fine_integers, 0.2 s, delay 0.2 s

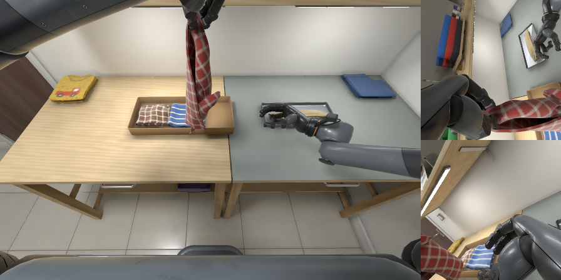R 550 -196 186, -8 97 -21, 100 8 0, 36, tips 17 20 123, 26 73 124, 6 73 124, -13 40 67. L 550 32 486, 41 34 -85, -59 80 4, 0, tips 17 -44 121, 25 -58 125, 6 -53 123, -14 -43 56. Base. Head 0 54. Camera 123 0 653, 58 0 -81, 0 -100 0
55033,-19645,18611,-12933,-14070,-10502,3635,1696,2018,12312,2588,7257,12414,560,7350,12410,-1309,4007,6669,55033,3199,48646,-8014,24835,2834,0,1729,-4423,12116,2453,-5845,12459,560,-5319,12276,-1355,-4261,5603,0,0,0,-15,9492

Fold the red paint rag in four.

55064,-19660,18607,-12938,-14069,-10500,3656,1703,1999,12313,2631,7259,12413,560,7356,12406,-1327,3987,6649,55003,3313,49452,-8001,24844,2840,0,2132,-7240,10536,2248,-3904,11574,560,-4023,11525,-1344,-4265,5596,-11,0,0,-12,9486
